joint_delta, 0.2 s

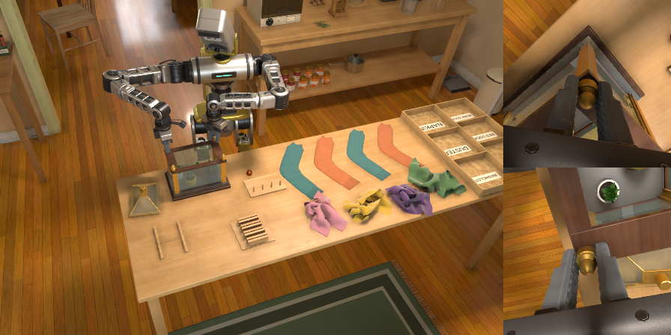R joints 117 71 -118 120 -83 84 129, 367 -302 183, 0 0 -100, 99 13 0, 19. L joints 92 1 -89 97 92 -91 -129, 334 -81 182, 0 0 -100, 71 70 0, 19. Torso joints 481. Base. Camera 1832 -248 1449, -70 16 -69, 20 98 3

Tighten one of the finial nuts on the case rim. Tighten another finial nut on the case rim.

R508495489498501495771481 L494501505500494493235481 B500500500
